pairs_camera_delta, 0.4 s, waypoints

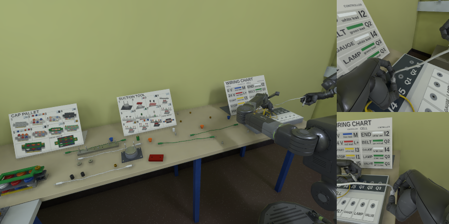R 1035 -60 1267, -59 75 30, -11 -45 89, 2, tips 18 34 107, 19 56 108, 7 45 63, -10 43 56, -22 42 51. L 835 -9 1326, 59 77 24, -31 49 -81, 1, tips 18 -34 106, 23 -55 109, 7 -45 63, -10 -43 56, -22 -42 51. Base. Camera 1496, -6 -89 -46

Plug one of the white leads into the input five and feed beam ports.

R: position x=+0 y=+0 z=+0 grip=-2 thumb thumb_x=+0 thumb_y=+3 thumb_z=-1 index index_x=+1 index_y=-6 index_z=-3 middle middle_x=+0 middle_y=+0 middle_z=+0 ring ring_x=+0 ring_y=+0 ring_z=+0 little little_x=+1 little_y=-1 little_z=+0 | L: position x=+2 y=+5 z=+4 rotation rx=+0.1 ry=+0.0 rz=+0.0 grip=-1 thumb thumb_x=+1 thumb_y=-10 thumb_z=-5 index index_x=-3 index_y=+11 index_z=-7 middle middle_x=+0 middle_y=+1 middle_z=+1 ring ring_x=+0 ring_y=-1 ring_z=-1 little little_x=+0 little_y=+0 little_z=+0 | base forward=+0 left=+0 turn_left=+0.0
